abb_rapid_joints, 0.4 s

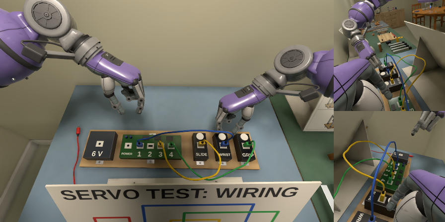R joints 107 65 -111 108 130 -60 -58, 323 -182 925, -41 4 -91, 3 100 3, 14, tips 16 27 124, 15 68 125, 6 44 74, -10 40 66. L joints 85 54 -66 114 118 -74 -30, 333 92 1021, -40 -8 -91, -1 100 -8, 14, tips 15 -26 124, 15 -67 125, 7 -43 74, -10 -40 66. Torso joints 467. Base. Head 0 59. Camera 137 0 1339, 52 0 -86, 0 -100 0
T_ROB_R: MoveAbsJ [106.8,64.6,-110.9,108.0,129.6,-60.0,-58.3], vmax, fine, tool0;
T_ROB_R: g_MoveTo 13.5;
T_ROB_R: Set_thumb [15.7,27.0,123.9];
T_ROB_R: Set_index [15.5,67.6,125.2];
T_ROB_R: Set_middle [6.4,43.5,74.3];
T_ROB_R: Set_ring [-10.2,39.9,65.9];
T_ROB_L: MoveAbsJ [84.6,54.3,-65.8,114.1,117.8,-74.3,-29.8], vmax, fine, tool0;
T_ROB_L: g_MoveTo 14.0;
T_ROB_L: Set_thumb [14.6,-26.4,123.8];
T_ROB_L: Set_index [15.3,-67.4,125.4];
T_ROB_L: Set_middle [6.5,-43.4,74.0];
T_ROB_L: Set_ring [-10.1,-40.4,65.9];
Set_torso [467.1];
Set_base [0.0,0.0,0.0];
Set_head [0.0,58.9];

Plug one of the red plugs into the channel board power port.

T_ROB_R: g_MoveTo 13.6;
T_ROB_R: Set_thumb [16.3,26.9,123.9];
T_ROB_R: Set_index [15.3,67.5,125.0];
T_ROB_R: Set_middle [6.3,43.8,73.9];
T_ROB_R: Set_ring [-10.2,40.0,65.7];
T_ROB_L: MoveAbsJ [84.5,54.2,-65.8,114.1,117.8,-74.3,-29.9], vmax, fine, tool0;
T_ROB_L: g_MoveTo 59.2;
T_ROB_L: Set_thumb [14.5,8.2,123.9];
T_ROB_L: Set_index [14.5,-100.9,124.7];
T_ROB_L: Set_middle [6.4,-43.5,73.7];
T_ROB_L: Set_ring [-10.1,-40.4,66.0];
Set_base [-0.1,0.0,0.0];
